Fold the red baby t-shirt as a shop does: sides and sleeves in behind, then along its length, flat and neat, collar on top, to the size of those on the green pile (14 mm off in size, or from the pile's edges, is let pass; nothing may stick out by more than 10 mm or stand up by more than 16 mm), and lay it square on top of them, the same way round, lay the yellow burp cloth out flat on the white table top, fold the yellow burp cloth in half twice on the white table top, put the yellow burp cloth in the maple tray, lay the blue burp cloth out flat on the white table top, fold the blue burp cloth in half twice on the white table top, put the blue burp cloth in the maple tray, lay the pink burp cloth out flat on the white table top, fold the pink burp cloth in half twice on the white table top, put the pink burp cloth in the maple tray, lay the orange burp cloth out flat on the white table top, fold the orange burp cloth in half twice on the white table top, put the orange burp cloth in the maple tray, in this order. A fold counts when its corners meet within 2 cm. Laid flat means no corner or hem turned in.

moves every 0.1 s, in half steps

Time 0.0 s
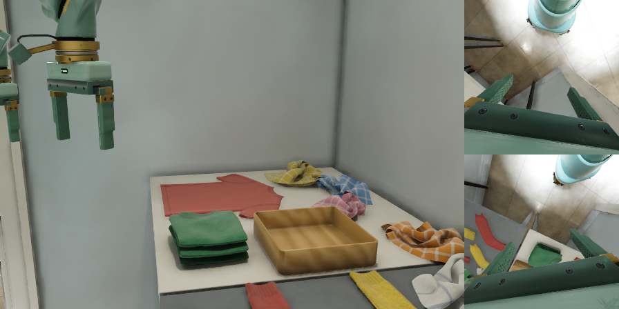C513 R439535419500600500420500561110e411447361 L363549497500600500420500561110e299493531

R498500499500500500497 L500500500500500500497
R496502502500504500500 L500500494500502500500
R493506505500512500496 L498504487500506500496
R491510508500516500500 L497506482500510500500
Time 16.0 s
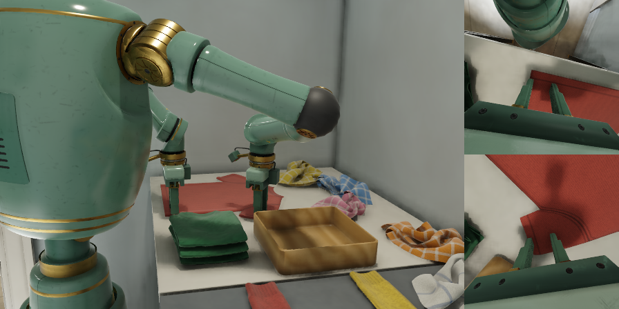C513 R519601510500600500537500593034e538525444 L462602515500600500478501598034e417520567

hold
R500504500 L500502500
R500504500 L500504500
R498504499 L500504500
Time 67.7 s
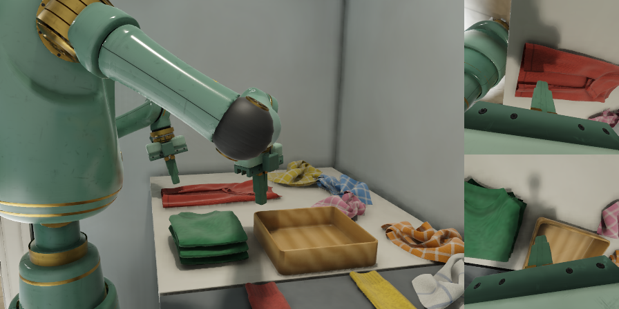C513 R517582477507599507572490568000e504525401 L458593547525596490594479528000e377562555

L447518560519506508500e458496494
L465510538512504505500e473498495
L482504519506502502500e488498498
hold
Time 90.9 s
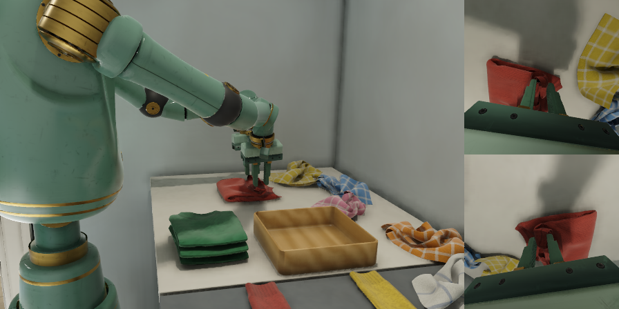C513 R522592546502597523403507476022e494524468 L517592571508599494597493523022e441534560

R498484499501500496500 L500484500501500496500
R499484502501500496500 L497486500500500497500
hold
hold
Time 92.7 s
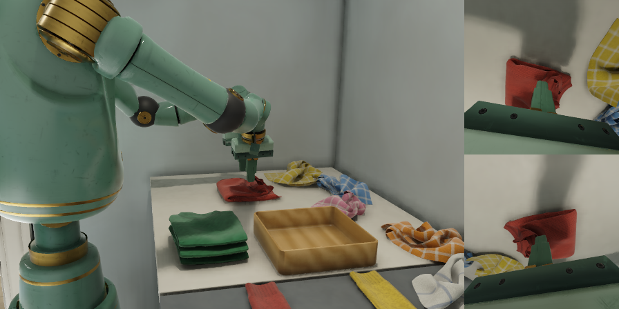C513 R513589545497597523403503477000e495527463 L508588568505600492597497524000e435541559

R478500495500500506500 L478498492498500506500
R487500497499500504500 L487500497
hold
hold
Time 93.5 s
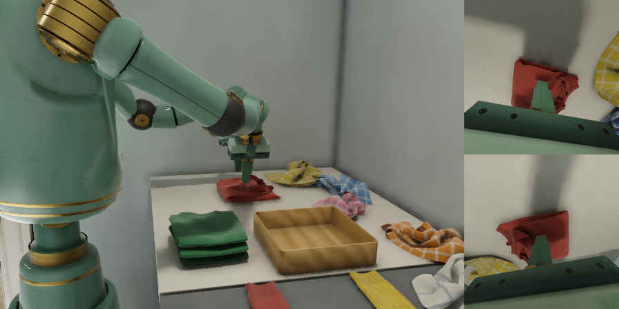C513 R510590544494597523403500477000e495529462 L505589567503600491597500524000e433544559

R500532500e492558501 L500534500e499536517
R500526500e492550501 L502526501e499530520
Re490534502 Le498512521
hold
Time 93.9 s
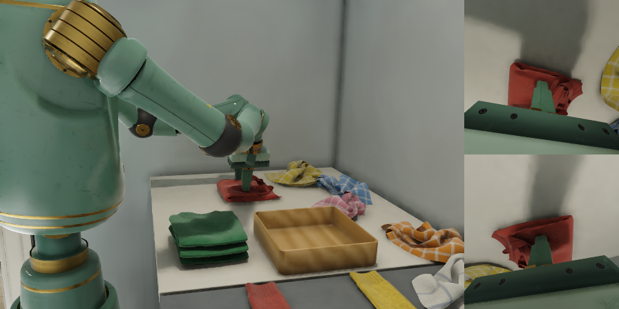C513 R510596544494597523403499477000e493540462 L506595567503600491597500524000e433549563

hold
hold
hold
R500500500
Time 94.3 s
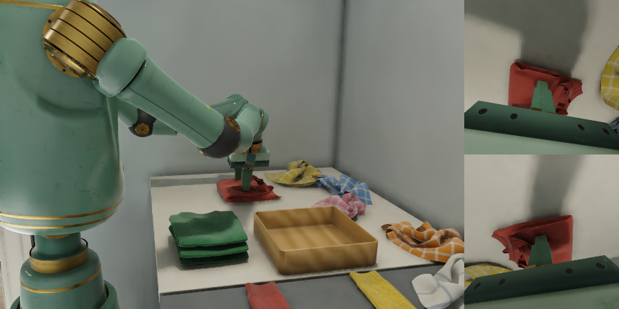C513 R510596544494597523403499477000e493540462 L506595567503600491597500524000e433549563

R500498500 L498496499
R500496500e505514497 Le500514506
Re511524496 Le502526507
Re515530494 Le503532505
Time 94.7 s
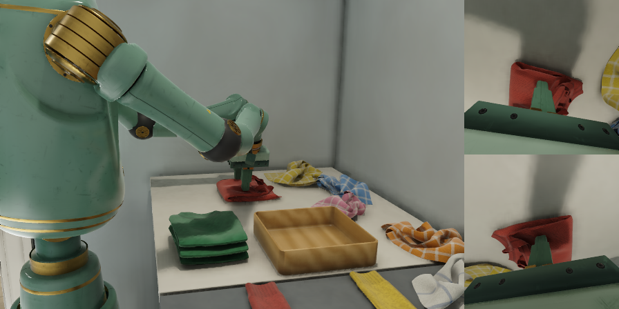C513 R510596544494597523403499477000e494543462 L505595567503600491597500524000e433552564

Re517528496 Le506532505
R498500499e515526497 L500500500e506530505
Re511522499 Le505524504
R500500500
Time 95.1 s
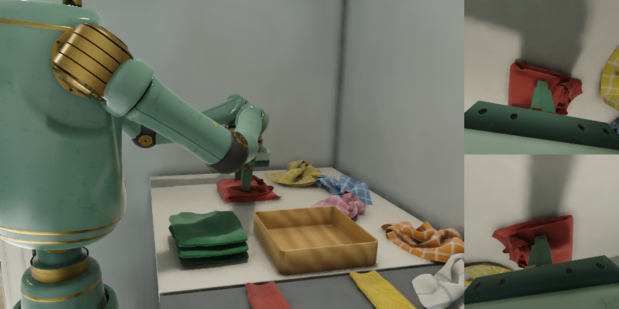C513 R510596544494597523403500477000e497548461 L506595567503600491597499524000e434559565

L498500499
hold
hold
hold
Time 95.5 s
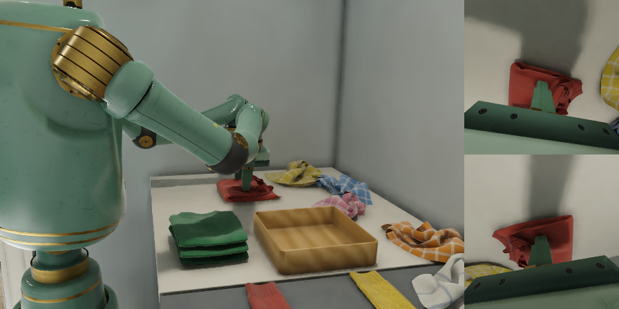C513 R510596544494597523403500477000e497548462 L505595567503600491597500524000e435559565

hold
R504500501 L504500501
R510502501 L509500502
R513502503 L513502503
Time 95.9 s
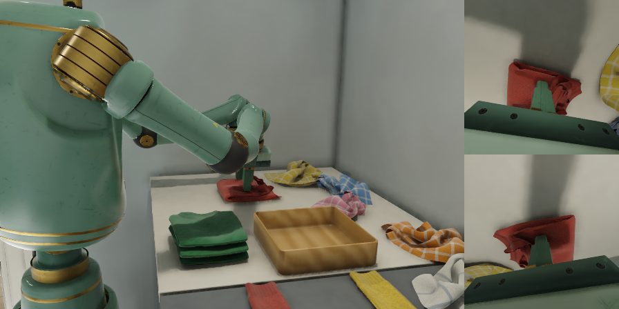C513 R512596544494597523403499477000e497548462 L506595567502600491597500524000e435558565

R515500504 L516502503
R516500503 L516502503
R519502503501500498500 L516500503498500499500
R520502504 L519500506
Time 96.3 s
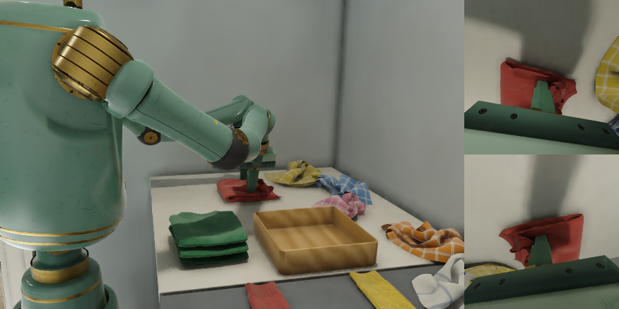C513 R515597545494597523403500477000e497547464 L510596568502599490597500524000e438555565

R519502506 L519502506
R519502506 L519500506
R519502506500500497500 L520500504
R520502507 L522500505501500498500
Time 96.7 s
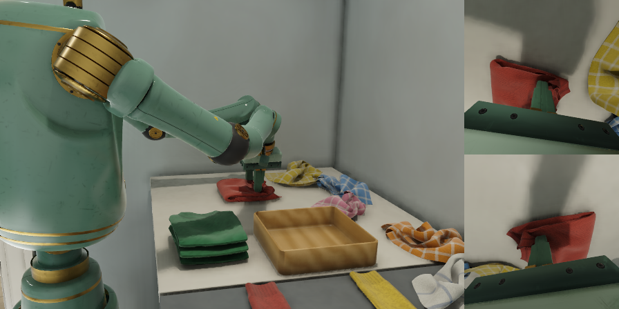C513 R520597547495597523403500476000e497544466 L515596570502599490597500524000e442551565

R520502507 L519500506501500496500
R519500506503500497500 L519500506
R520500504501500496500 L520502504
R521502502 L519502503503500497500
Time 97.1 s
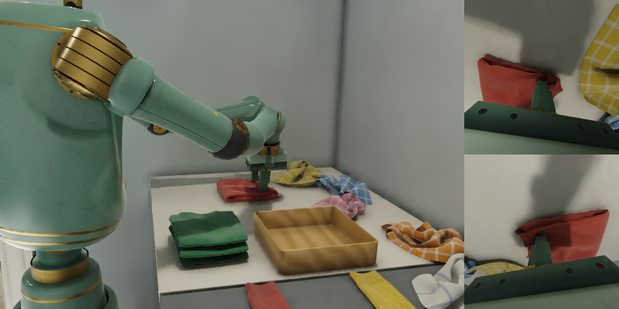C513 R525598548496597524403502476000e497542469 L519597571504599490597498524000e446547564

R519502506501500496500 L519502503501500496500
R518502507 L519502503501500496500
R517502504501500496500 L519502503501500496500
R517502501501500496500 L517502504502500494500
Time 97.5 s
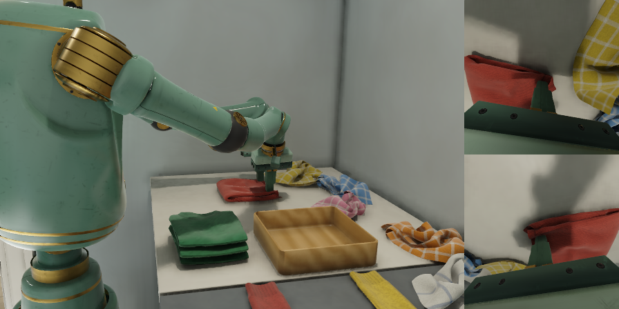C513 R529599549499597524403505476000e497539472 L524598571507599491597496524000e449544564

R516502503501500496500 L516502503
R515502504501500496500 L515502504501500496500
R512500505502500494500 L513500503501500496500
R509494502 L509494502501500496500
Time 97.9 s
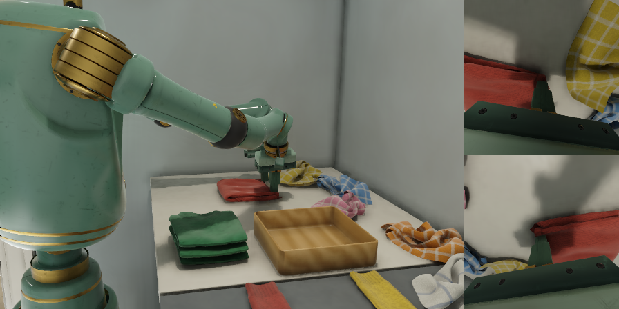C513 R532599550502597525403508476000e497537473 L527598572510599492597492524000e451541563

R507490501501502496500 L508488499501500496500
R507486501501500496500 L507484501501500496500
R506482502501500496500 L507482501501500496500
R506480502 L504482501501500496500
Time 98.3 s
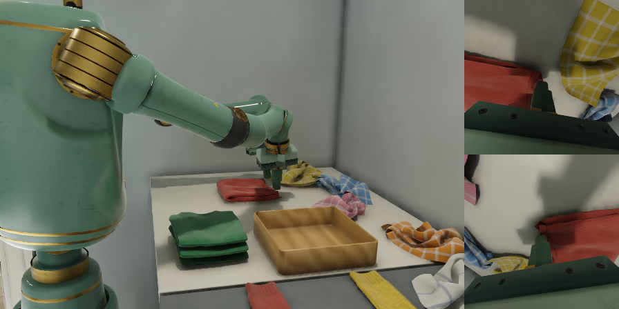C513 R534596550505597526403511477000e497537473 L529595573513599492597489523000e451541564

R503484500501500498500 L503484500
R501490498 L500490500
hold
R500498500
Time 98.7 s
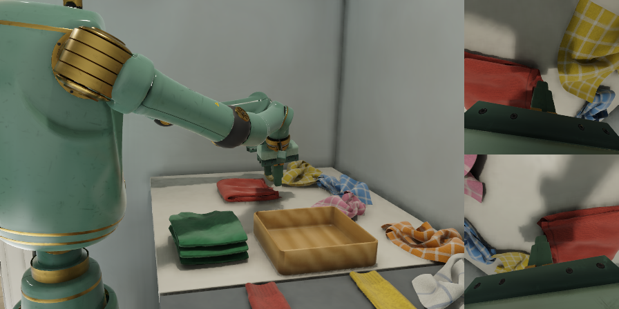C513 R535594550506596526404512477000e498537472 L530593573514599493596488523000e450541564

hold
R497498500500500500514 L498500499500500500514
R491498498497500500510 L491500498500500503510
R484498494495500503511 L484498497500500506511
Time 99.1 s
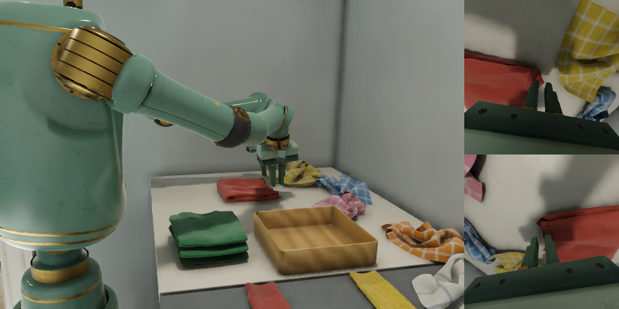C513 R534594550506597525403512477012e498537472 L529593573513599493597489523010e450541564

R480500493495500506500 L477498496499500507500
R478500492494500508530 L473500495498500509521
R475500489494500508500 L473500495499500510500
R475498489494500508510 L473500495499500510510
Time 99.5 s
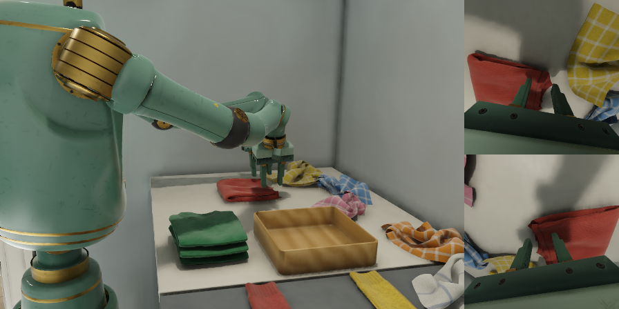C513 R529594549501598521403506476040e498538472 L523593572507599492597495523040e448544564

R481500489494500508500 L475500495501500508500
R484500491495500506500 L481498497500500506500
R491500495 L488500498
R497498497499500502500 L496500499500500503500
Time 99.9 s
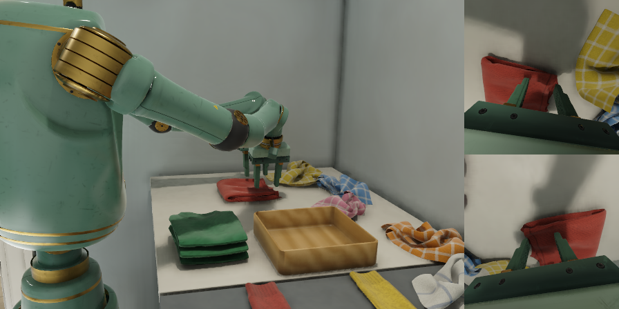C513 R526594547497598518403501476050e497538472 L520593571503600493597499524050e447546564

L498498499
hold
R499504502 L498504499
R499524502 L500526500
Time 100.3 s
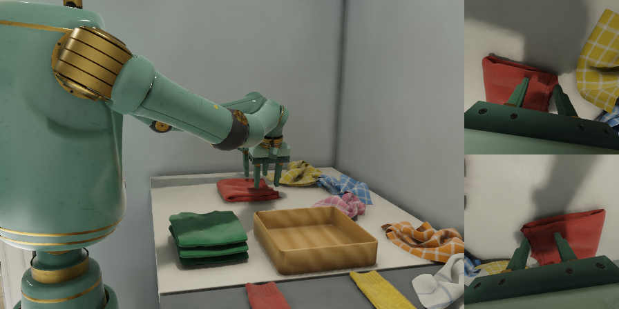C513 R526595547496598517403500476050e497538472 L519594571502600493597500523050e447546564

R497542503 L498546499
R499534502 L500536497
R499514502 L501516498
R497506500 L500508500
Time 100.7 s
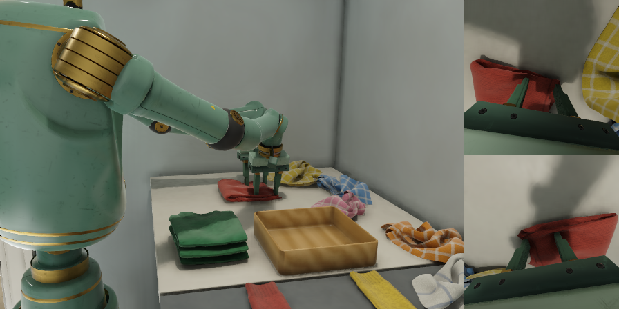C513 R526601548496598517403500476050e495538474 L519601571502600493597500523050e447547563

R500506500
R500506500
R500506500 L500506500
hold
R500508500 L498506499
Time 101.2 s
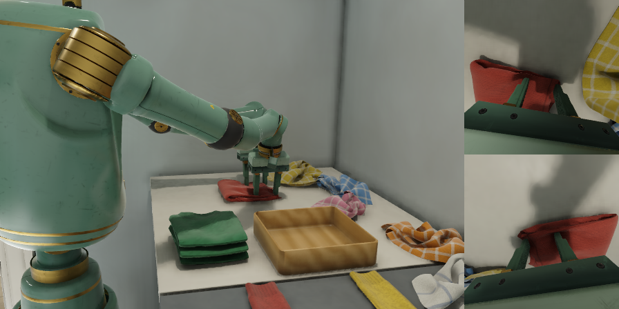C513 R526601548496598517403500476050e495538475 L519601571502600493597500523050e447546563

hold
R500506500 L500508500
hold
R500506500500500500495 L498506499498500499495
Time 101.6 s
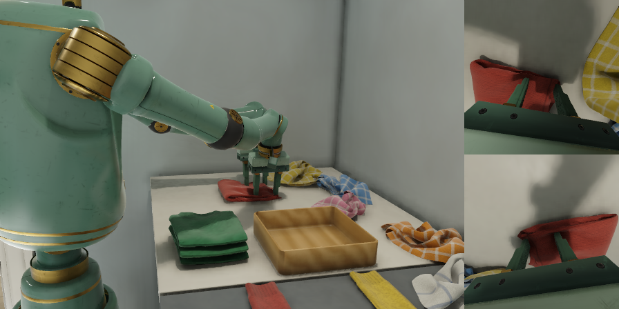C513 R526601548496598517403500476050e495538475 L519601571502600493597500523050e447546563

R497506500 L496506499
R496508499500502497494 L494508500499500502495
R494508498 L493508499
R494506498500500500495 L494506498500498500494
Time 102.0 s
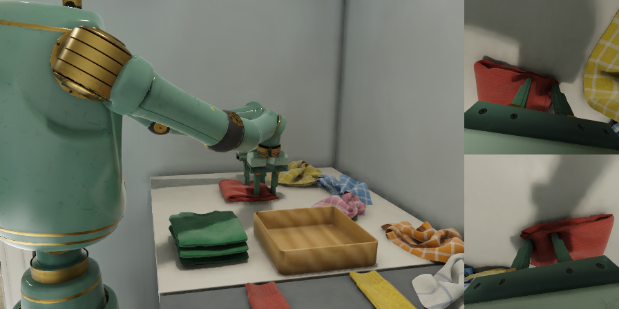C513 R525601547496598517403501476035e495539474 L519601571502600492597499523034e446547564

R494508498 L491508498
R494508498500500500495 L491508498499500502495
R494506498 L491508498
R494508498498500499495 L493508499500500500495
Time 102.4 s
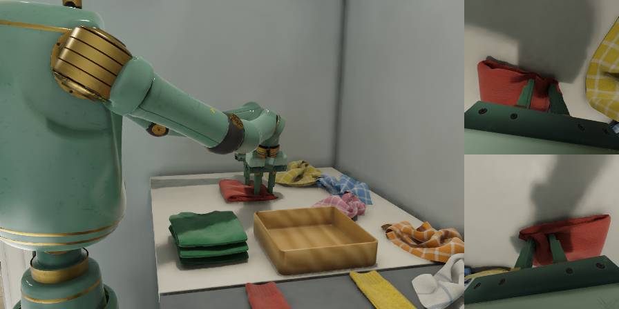C513 R524601547496598518403500476030e495540473 L518601570502600492597500524030e445549564

R493508496 L492506501
R494508498500500500494 L490508499499500502494
R494508498 L491508498
R493508496500500500495 L493508499502500501495
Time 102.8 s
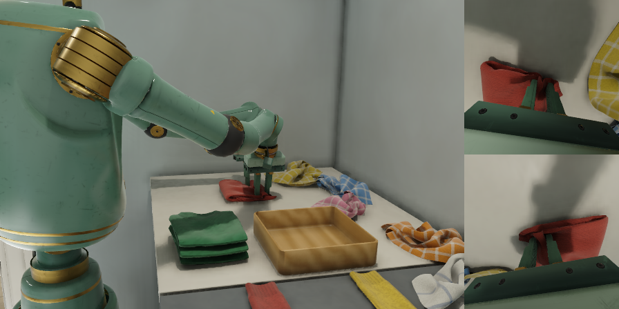C513 R523601547497598517403501476020e495541472 L517601570503600492597499524020e444550564

R493508496 L490508499
R493508496499500502494 L490508499499500502494
R493508496 L492508501
R493508496499500502496 L492508501499500502496
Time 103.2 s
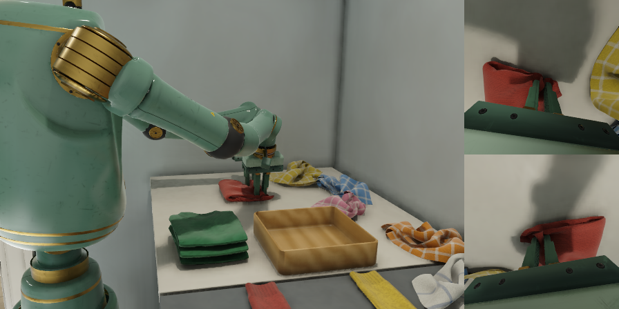C513 R521601547496598518403501476010e495542471 L515601570503600492597499523009e443552564

R493508496 L490508499
R493508496500500500495 L490508499502500501495
R494508498500500500495 L493510499502500501495
hold
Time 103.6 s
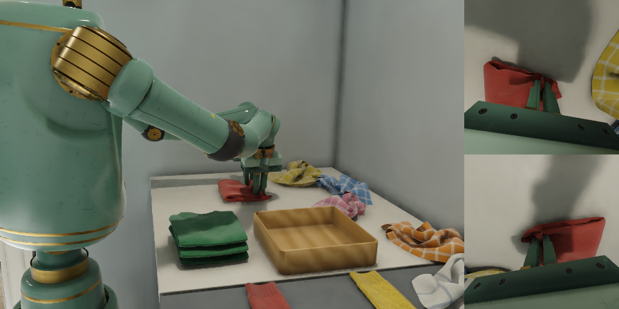C513 R520601547497598518403501476008e495543470 L514601569503600493597499523008e442553564

L494508500
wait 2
R497506497 L494504500
R494500498 L494500500
R493496496498500499500 L493494499
